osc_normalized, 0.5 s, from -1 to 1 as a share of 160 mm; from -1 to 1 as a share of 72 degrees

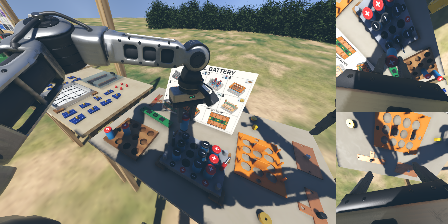R 380 -400 182, 0 0 -100, 99 12 0, 110. L 423 15 176, 0 0 -100, -45 89 0, 32. Base. Head 12 41. Camera 123 17 460, 74 16 -65, 21 -98 0

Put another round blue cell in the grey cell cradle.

[0.000, 0.000, 0.000, 0.000, 0.000, 0.000, -1.00, -0.066, -0.292, -0.430, 0.000, 0.000, 0.000, 0.63, 0.000, 0.000, 0.000, 0.000, 0.000]
